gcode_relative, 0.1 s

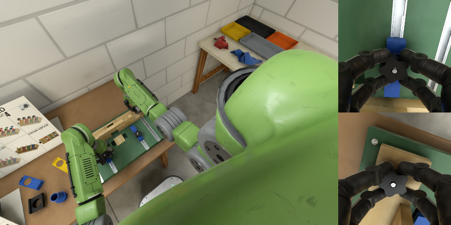R 562 -170 78, -1 0 -100, -94 -35 1, 4, tips 19 -9 145, 18 11 145, -18 13 145, -18 -17 146. L 426 97 79, 0 0 -100, -6 100 0, 10, tips 19 13 145, 18 -13 145, -18 -12 146, -18 14 145. Base. Camera 86 -41 818, 40 -31 -86, -61 -79 0

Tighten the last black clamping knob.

T1 G91 G1 X0.0 Y0.0 Z0.0 A0.3 B-0.3 C-11.8 S0.0
T2 G91 G1 X0.8 Y-0.4 Z0.0 A0.0 B-0.1 C-11.0 S0.0
